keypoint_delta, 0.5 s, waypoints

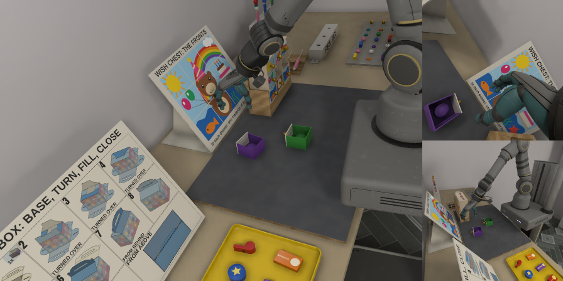R -39 536 834, 4 99 10, -95 1 32, 61, tips 12 3 105, 18 76 105, 3 76 105. Base. Camera 677, -12 61 79, 98 19 0

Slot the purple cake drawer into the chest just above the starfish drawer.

R477503495489499448543498540t500497500i500503500m500503500 B500500500
